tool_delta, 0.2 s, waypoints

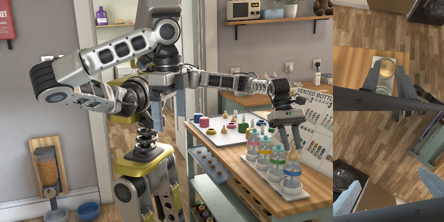R -3 231 713, 0 100 0, 48 0 88, 110. L 394 422 936, 7 85 -52, -99 0 -13, 30. Base. Camera 598, -2 28 96, 100 6 0

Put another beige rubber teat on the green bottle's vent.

L503499492500500500500 B500500500
